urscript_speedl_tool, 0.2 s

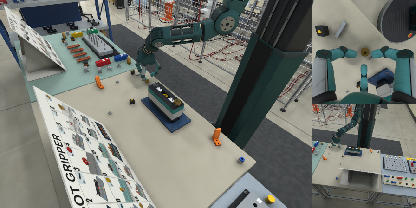R -31 517 763, 1 100 0, 74 0 -68, 40, tips 0 -28 136, 25 14 136, -25 14 136. Base. Camera 551, 2 68 73, 100 -4 0

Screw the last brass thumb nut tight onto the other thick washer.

speedl(in_tool([0.001, -0.006, 0.002, 0.00, 0.00, 0.00]), a=5)
rq_move(184)
set_thumb([0.000, 0.000, 0.000])
set_index([0.000, 0.000, 0.000])
set_middle([0.000, 0.000, 0.000])
set_base([0.000, 0.000, 0.00])
